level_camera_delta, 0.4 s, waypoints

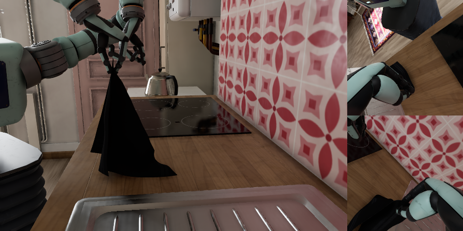R -134 70 644, -5 100 0, 100 5 6, 0, tips 12 33 104, 14 44 105, 5 38 52. L -87 70 824, 57 82 3, 70 -50 51, 0, tips 9 -40 101, 18 -38 104, 5 -37 57. Camera 323, 0 27 96, 100 0 0

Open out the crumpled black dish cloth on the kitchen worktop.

R500500500t503523489i504479489m500500500 Lt502500501i500499500m500500500
